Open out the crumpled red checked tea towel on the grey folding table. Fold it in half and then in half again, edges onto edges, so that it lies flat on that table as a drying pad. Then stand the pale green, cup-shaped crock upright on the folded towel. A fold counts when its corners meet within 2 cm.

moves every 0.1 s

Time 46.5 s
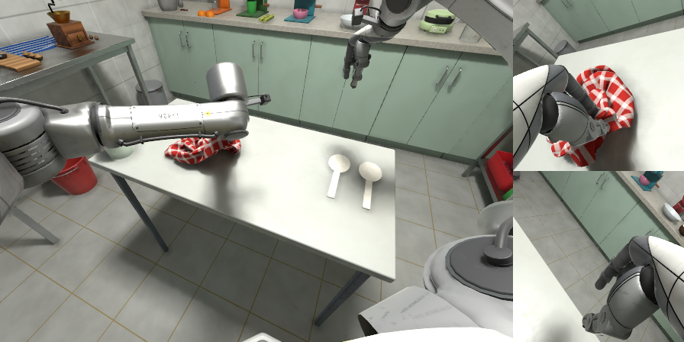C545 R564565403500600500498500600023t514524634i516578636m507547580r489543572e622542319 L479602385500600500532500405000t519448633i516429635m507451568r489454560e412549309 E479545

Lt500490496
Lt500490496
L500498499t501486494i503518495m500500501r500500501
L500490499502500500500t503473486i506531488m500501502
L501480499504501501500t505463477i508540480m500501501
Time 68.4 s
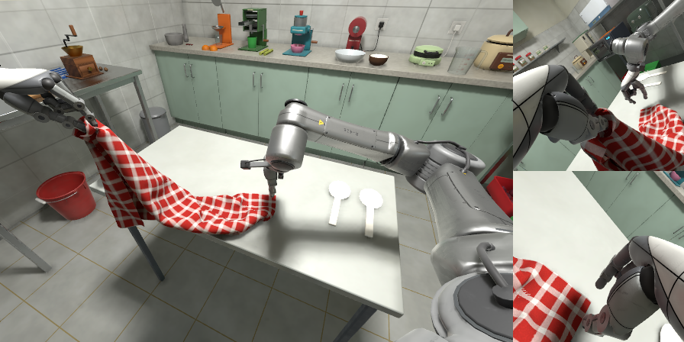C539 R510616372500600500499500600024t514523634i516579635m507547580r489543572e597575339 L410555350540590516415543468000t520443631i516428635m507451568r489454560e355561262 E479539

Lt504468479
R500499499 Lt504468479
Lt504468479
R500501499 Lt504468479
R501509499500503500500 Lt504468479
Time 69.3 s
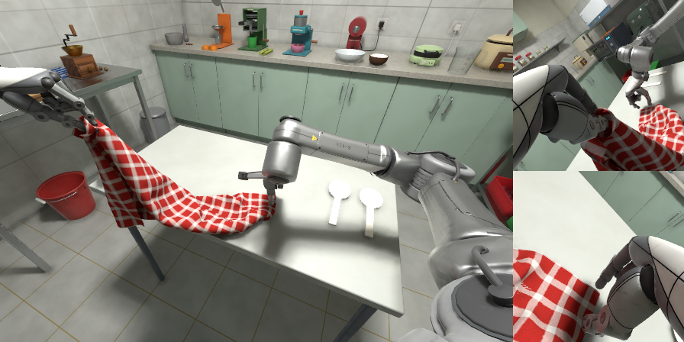C539 R510626372500600500508500600024t514523634i516579635m507547580r489543572e595581338 L410554350540590516415543468000t520443631i516428635m507451568r489454560e355560262 E479539

R500518499 Lt504468479
R501513499 Lt504468479
R501509499 Lt504468479
Lt504468479
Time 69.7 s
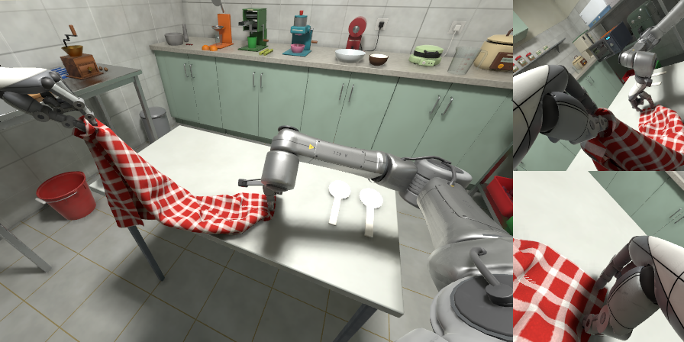C539 R510631372500600500509500600024t514523634i516579635m507547580r489543572e595584337 L410554350540590516415543468000t520443631i516428635m507451568r489454560e355561262 E479539

Lt504468479
Rt500499500 Lt504468479
Lt504468479
Lt504468479
Lt504468479
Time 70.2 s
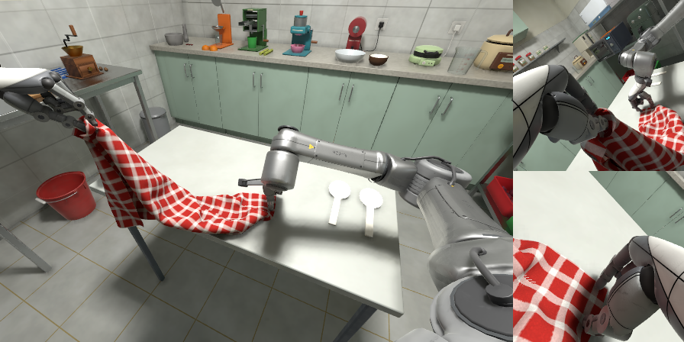C539 R510631372500600500509500600024t514522634i516579635m507547580r489543572e595584337 L410554350540590516415543468000t520443631i516428635m507451568r489454560e355561262 E479539

Rt501503500i500499501 Lt504468479
Rt501505500i500496500 Lt504468479
Lt504468479
Rt501505500i500494500 Lt504468479
Lt504468479
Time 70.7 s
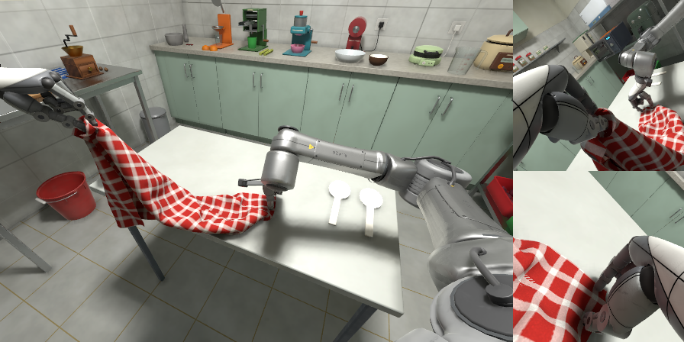C539 R510631372500600500509500600019t514526634i516576635m507547580r489543572e595584337 L410554350540590516415543468000t520443631i516428635m507451568r489454560e355561262 E479539

Rt501504500i500496500 Lt504468479
Rt501504500i500494500 Lt504468479
Rt501505500 Lt504468479
Ri500495500 Lt504468479
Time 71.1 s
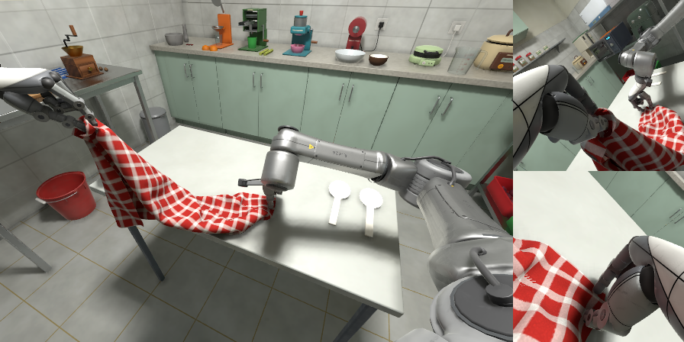C539 R510631372500600500509500600012t515530634i516570636m507547580r489543572e595584337 L410554350540590516415543468000t520443631i516428635m507451568r489454560e355561262 E479539

Rt501505500i501494500 Lt504468479
Rt501505500i501494500 Lt504468479
Rt501505500i501494500 Lt504468479
Rt501505500i500494500 Lt504468479
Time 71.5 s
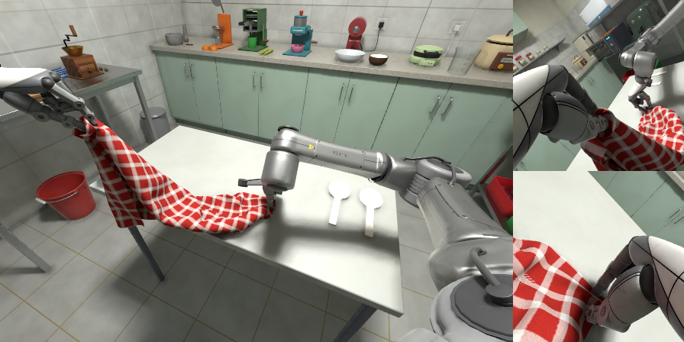C539 R510631372500600500509500600004t516535634i517563636m507547580r489543572e595584337 L410554350540590516415543468000t520443631i516428635m507451568r489454560e355561262 E479539

Rt501505500i500494500 Lt504468479
Rt501505500i501494500 Lt504468479
Rt501505500i501493499 Lt504468479
Rt501505500i501493498 Lt504468479
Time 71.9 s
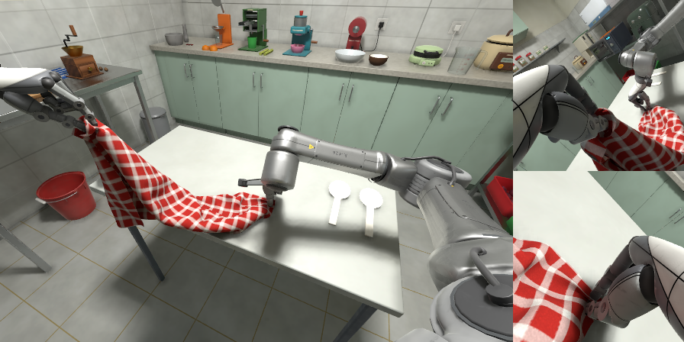C539 R510631372500600500509500600000t516538635i518558636m507547580r489543572e595584337 L410554350540590516415543468000t520443631i516428635m507451568r489454560e355561262 E479539

Rt501506500i501493498 Lt504468479
Rt501505498i501494498 Lt504468479
Rt501511496i502489496m500500498r500500498 Lt504468479
Rt502516494i503483493m500500496r500500497 Lt504468479
Rt502517494i503482493r500500497 Lt504468479
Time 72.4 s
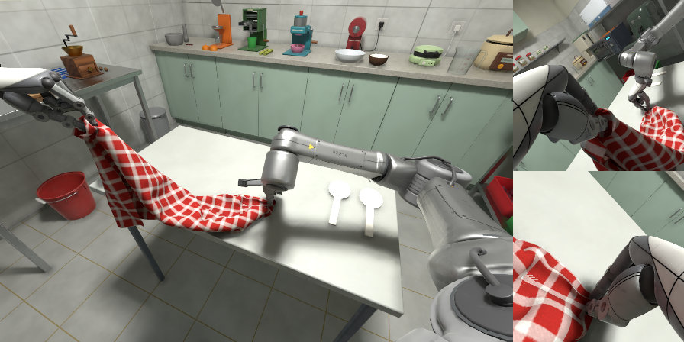C539 R510631372500600500509500600000t517540635i518556636m507547577r489543569e595584337 L410554350540590516415543468000t520443631i516428635m507451568r489454560e355561262 E479539

Rt502517495m500500497r500500497 Lt504468479
Rt502517495m500500497r500500497 Lt504468479
R501501499t502517495m500500497r500500497 Lt504468479
R501497499t502516494m500500497r500500497 Lt504468479
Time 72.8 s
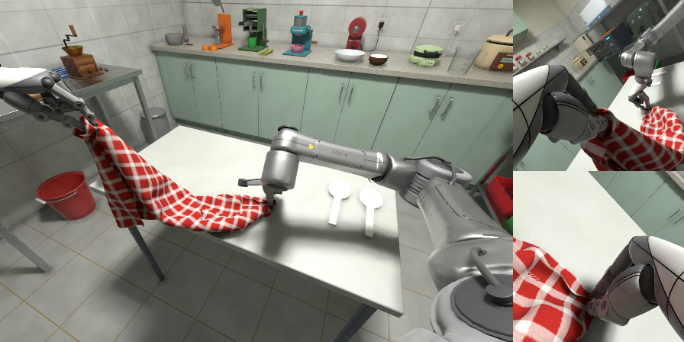C539 R510631372500600500509500600000t517540635i518556636m507547574r489543566e595583337 L410554350540590516415543468000t520443631i516428635m507451568r489454560e355561262 E479539

R501490499t502516494m500500497r500501497 Lt504468479
R500481499t502516494m500500497r500501497 Lt504468479
R500473499t502517494m500500497r500501497 Lt504468479
R500468499t502517494m500500497 Lt504468479
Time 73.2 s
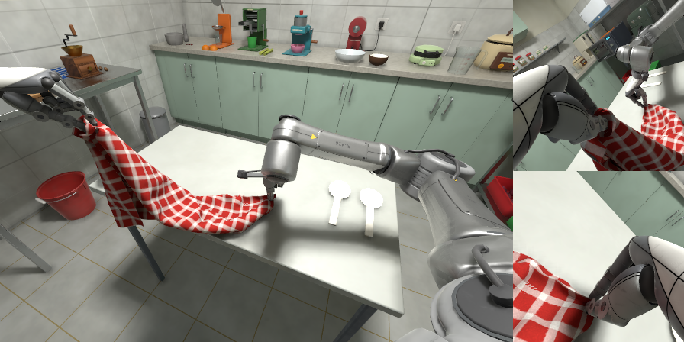C539 R510623372500600500509500600000t517540635i518556636m507547570r489545562e595580338 L410554350540590516415543468000t520443631i516428635m507451568r489454560e355560262 E479539

R500468499t502517494m500501498r500501498e497488505 Lt504468479
R500474499t502517494m500501498e496487505 Lt504468479
R500482499t502517494m500501499r500502499e499488504 Lt504468479
R500491499t502517494e499491503 Lt504468479
